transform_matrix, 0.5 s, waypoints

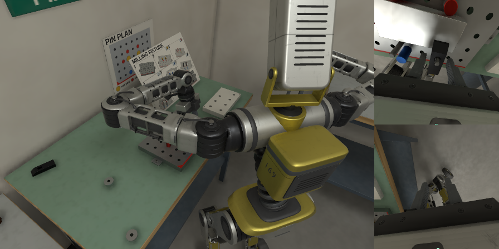R 312 -312 158, 0 0 -100, -60 -80 0, 36. L 338 162 88, -20 -17 -97, 64 -77 0, 44. Base. Camera -337 424 740, 70 -24 -67, -31 -95 2
right matrix: 0.802 -0.597 -0.001 0.312 -0.597 -0.802 -0.001 -0.312 0.000 0.002 -1.000 0.158; gripper: 0.036
left matrix: 0.745 0.637 -0.198 0.338 0.615 -0.771 -0.166 0.162 -0.258 0.002 -0.966 0.088; gripper: 0.044
base: 0.000 0.000 0.000

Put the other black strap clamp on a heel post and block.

right matrix: 0.802 -0.597 -0.001 0.311 -0.597 -0.802 -0.001 -0.312 0.000 0.002 -1.000 0.158
left matrix: 0.726 0.663 -0.180 0.337 0.644 -0.748 -0.159 0.195 -0.240 -0.001 -0.971 0.131
